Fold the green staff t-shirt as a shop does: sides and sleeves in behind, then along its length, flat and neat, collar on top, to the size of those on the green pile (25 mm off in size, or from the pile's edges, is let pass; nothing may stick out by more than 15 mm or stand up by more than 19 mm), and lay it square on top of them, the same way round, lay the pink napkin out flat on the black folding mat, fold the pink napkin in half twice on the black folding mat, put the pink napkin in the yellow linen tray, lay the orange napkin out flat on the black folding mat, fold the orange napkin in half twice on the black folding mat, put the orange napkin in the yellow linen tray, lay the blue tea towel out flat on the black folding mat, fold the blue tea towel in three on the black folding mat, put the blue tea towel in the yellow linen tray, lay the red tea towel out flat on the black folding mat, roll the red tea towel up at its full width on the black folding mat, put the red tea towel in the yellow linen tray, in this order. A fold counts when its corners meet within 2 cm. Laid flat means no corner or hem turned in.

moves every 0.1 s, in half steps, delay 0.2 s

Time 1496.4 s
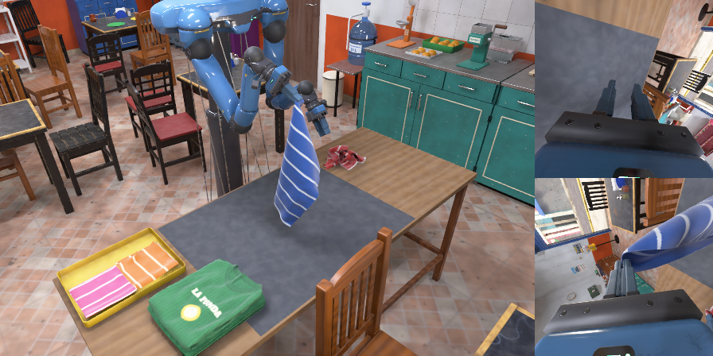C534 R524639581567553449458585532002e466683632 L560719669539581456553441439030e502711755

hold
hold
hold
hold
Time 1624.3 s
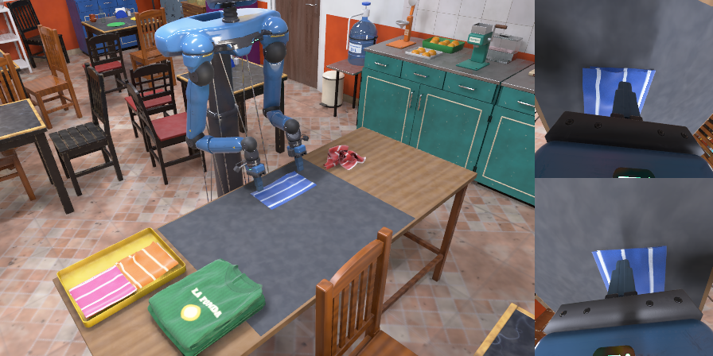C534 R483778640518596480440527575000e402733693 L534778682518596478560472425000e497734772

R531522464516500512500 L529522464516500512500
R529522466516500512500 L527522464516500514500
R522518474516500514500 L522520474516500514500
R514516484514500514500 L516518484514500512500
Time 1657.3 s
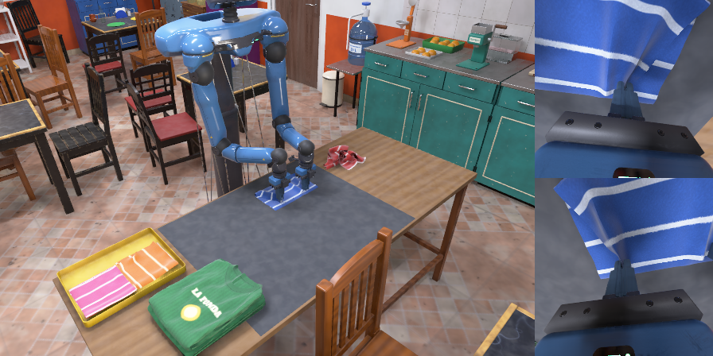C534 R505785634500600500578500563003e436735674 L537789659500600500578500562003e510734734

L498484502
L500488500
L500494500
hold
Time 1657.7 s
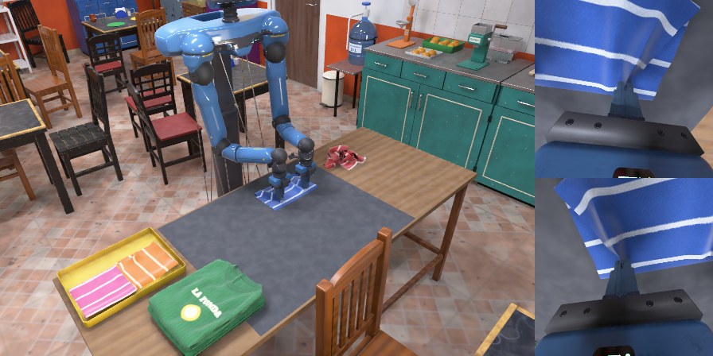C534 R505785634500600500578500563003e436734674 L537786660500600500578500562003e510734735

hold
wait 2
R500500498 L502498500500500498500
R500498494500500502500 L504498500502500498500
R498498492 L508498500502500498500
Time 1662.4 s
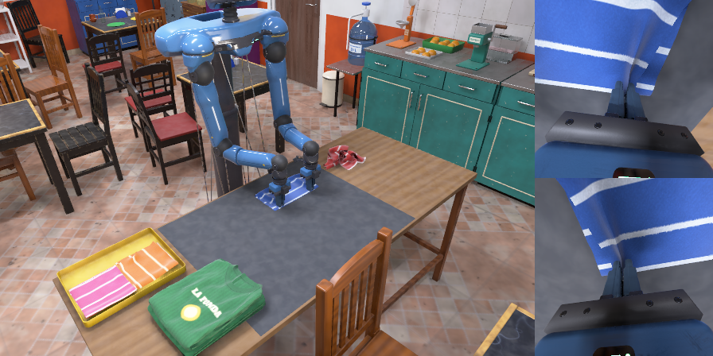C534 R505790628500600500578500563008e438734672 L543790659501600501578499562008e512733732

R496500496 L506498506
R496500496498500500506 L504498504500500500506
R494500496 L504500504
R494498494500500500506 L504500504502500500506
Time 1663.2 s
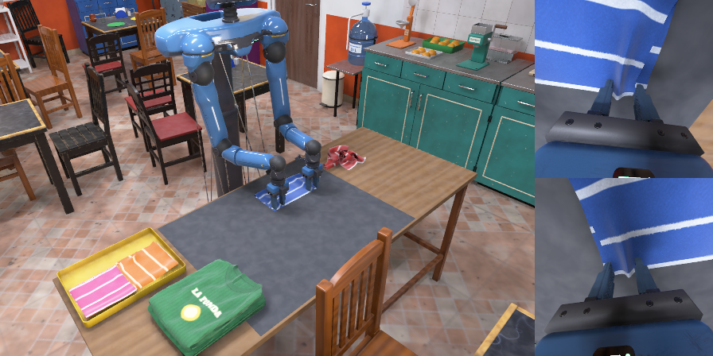C534 R503790626499600499578501563038e437734671 L546790661501600501578499562039e513733733

R496500498 L502500502
L504500502500500498497
L504500502500500498509
hold
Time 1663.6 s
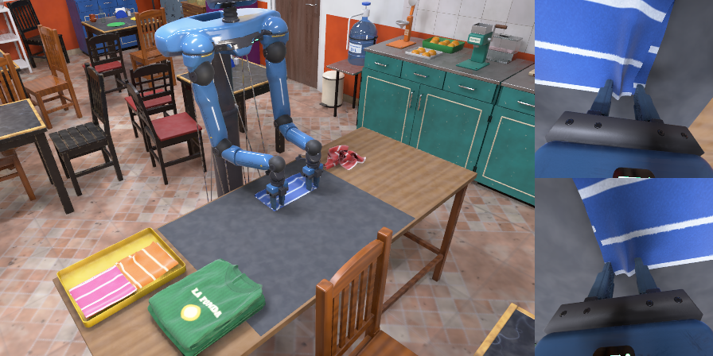C534 R502790625499600499578501563038e437734671 L546790661501600501578499562039e513734733

L500500502500500500500
hold
hold
hold
R498492500 L502492502
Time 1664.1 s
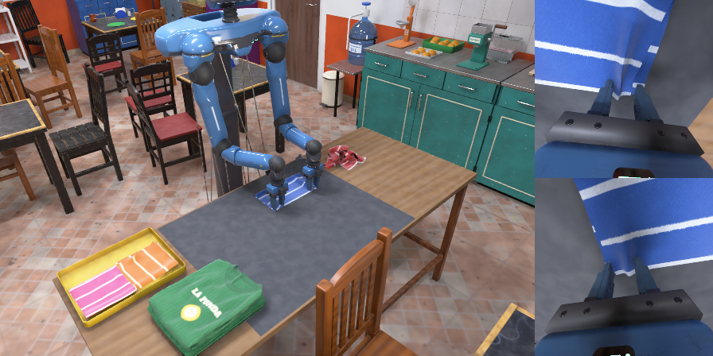C534 R502790625500600499578501563038e437734671 L547790661501600501578499562038e512734734

R498484500 L500484502
R500482500 L500482500
R500484500500500500496 L498484500500500500494
R500490502 L496490500
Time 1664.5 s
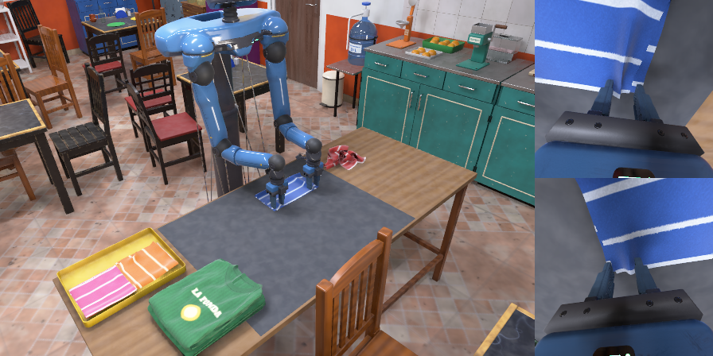C534 R502788625499600499578501563038e437734671 L547788662501600501578499562038e512734734

R502496504500500498491 L494496500500500502488
R504500506502500498500 L492500498
R504500508502500498486 L490500496498500500484
R502500506 L490500498498500502500
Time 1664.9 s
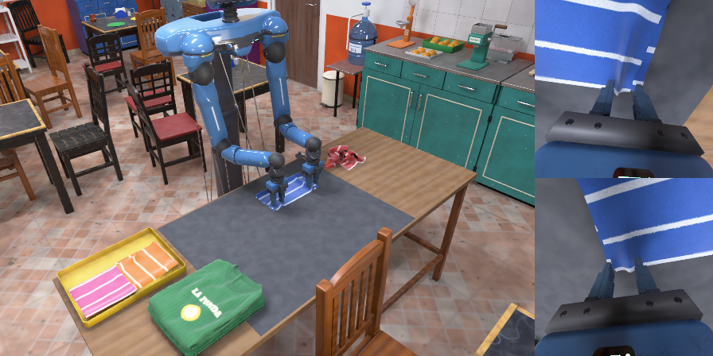C534 R502786625500600499578500563032e437734672 L546786662500600501578499562028e512734734

R502500504 L492500500
R500504504 L496504500
R500508502 L500508500
R500514500 L500512500
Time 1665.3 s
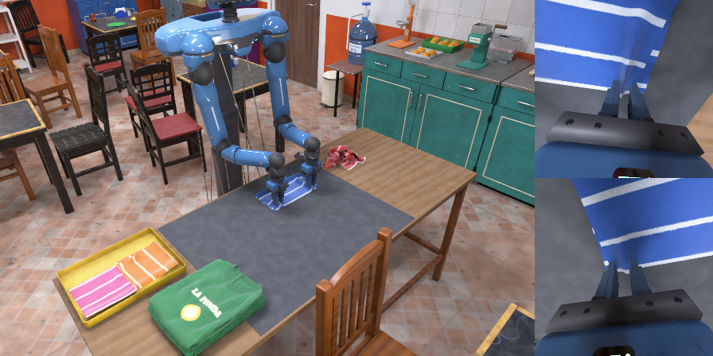C534 R503786627501600500578499563024e437734672 L544786661499600500578500562020e512734734

R500516500 L500514498
R498514500 L500514500
R500510500500500500504 L500508500500500500504
L500504500
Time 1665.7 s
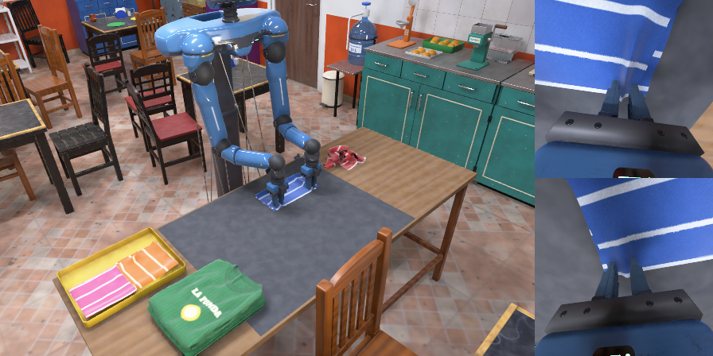C534 R503789627501600500578499563024e437734672 L544789661499600500578501562020e512734734

hold
hold
hold
hold
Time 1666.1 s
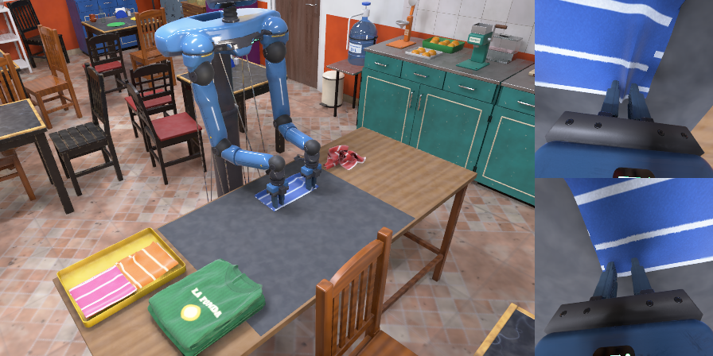C534 R503790627501600500578499563028e437734672 L544790661499600500578501562023e512734734

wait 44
R498502500500500500503 L500500500500500500505
L502500502
R498502498500500500507 L504500504500500500509
R496502496
R496500496502500500503 L504500504500500500505
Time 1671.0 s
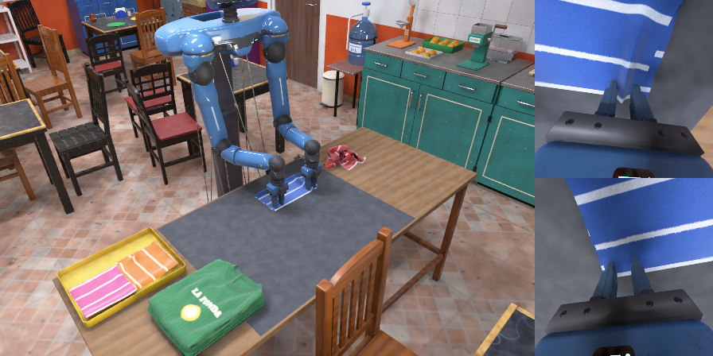C534 R503790627501600500578499563031e437734672 L544790661499600500578500562032e512734734

R496502498 L504500504
R498502498500500500504 L504500504500500500505
R496502496 L504500502
L502500502
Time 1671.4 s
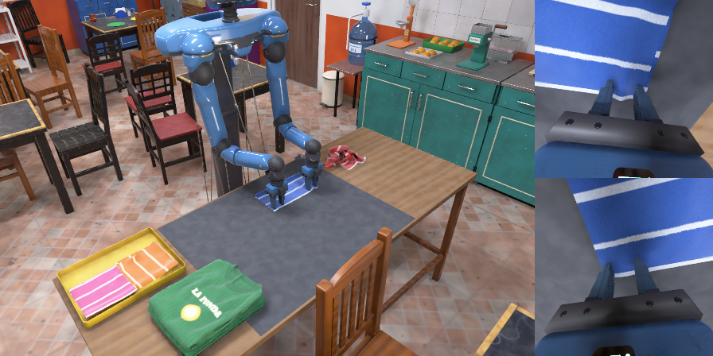C534 R502790626501600501578499563041e437734672 L545790662499600500578501562042e512734735

R496500498 L502500502
L502502502
R498502496 L502502502
L502500502
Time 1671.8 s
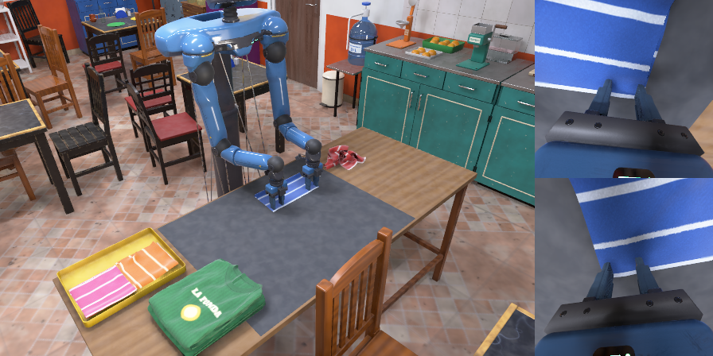C534 R501790626501600501578499563041e436734672 L546790663499600500578501562042e512734735

hold
hold
hold
hold
R498494498 L500494500
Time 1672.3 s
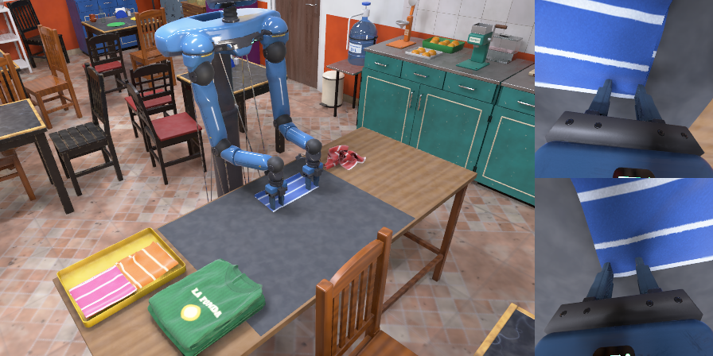C534 R501790625501600501578499563041e436734672 L546790663499600500578501562042e512734735

R500488498 L500488500
R500484500 L500482500
R500480502498498498496 L500480500498502500496
R500482502496486498500 L500482502498514496500
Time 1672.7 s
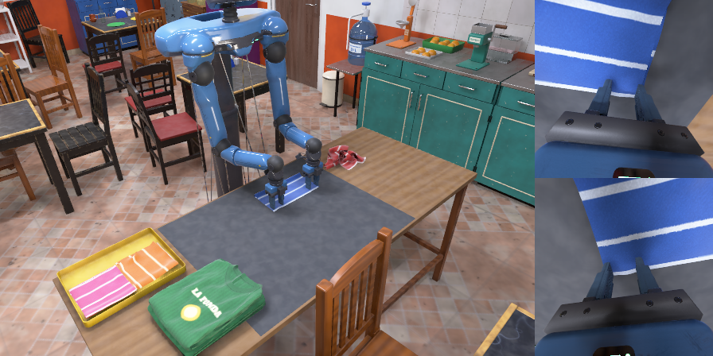C534 R501788625501600501578499563041e436734672 L546788663499600500578500562042e512734735

R500484500494472498493 L500486502496526492493
R498486502492466498500 L498486504494532492500
R496488504490464496490 L496488506496534492496
R492488506490464496500 L496488508496534492500
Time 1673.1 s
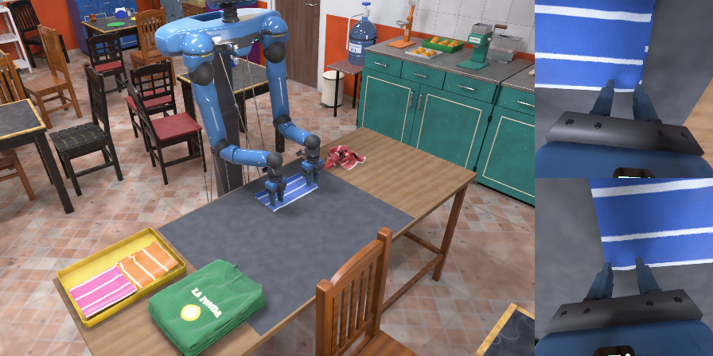C534 R501785625502600497568500573041e435735673 L546785663503600497586499551035e511734736

R490488508492466496500 L494488510496534492497
R490488508492466496490 L492488512494534492500
R490488508490466498493 L492490512494532492496
R488490510490466498500 L492490512496532492500
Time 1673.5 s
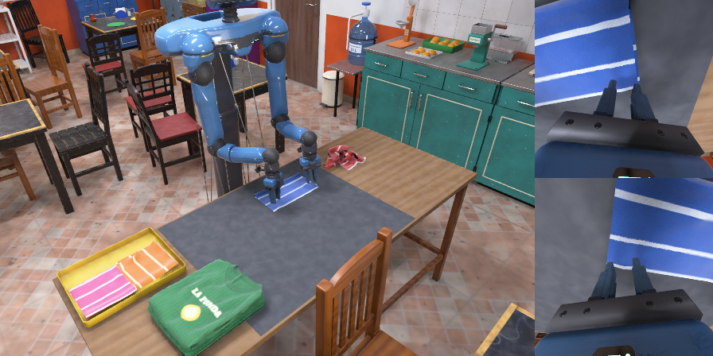C534 R499782627507599492546504589027e431735676 L545782665508599492596495527028e509735741

R488490512492466496496 L490488514496534492497
R488490512492466496500 L490488516494534492500
R488490512490466496497 L488490516494532492496
R488490514490464498500 L488492516496532492500
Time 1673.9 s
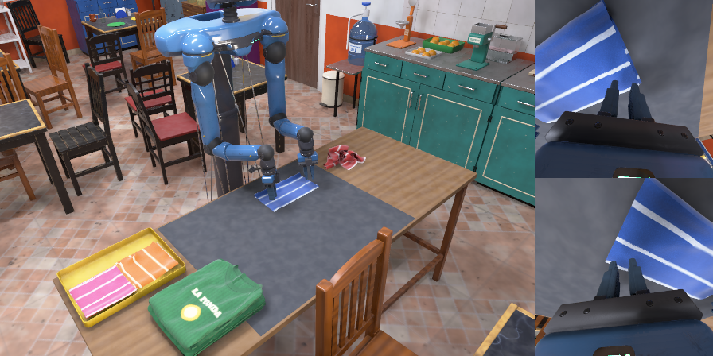C534 R497780629512598487522510597020e425736680 L543779668511598486599489502021e506736748

R488490514492464498496 L490492516496534492497
R488492514492466496500 L490492514494534492500
R488494514490466496497 L490492514494532492496
R490492512490466496500 L490492514496532492500
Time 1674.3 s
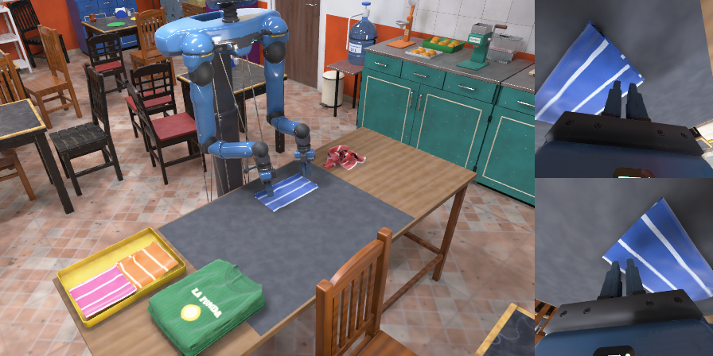C534 R494777632518597485495516599013e419736684 L541777672513597479596483477014e503736755

R490492512492466496500 L490494514496532492500
R492494510492466498500 L490496512494532492500
R494496508492466498497 L492496510494534492497
R494496508490466496500 L494496508496534492500
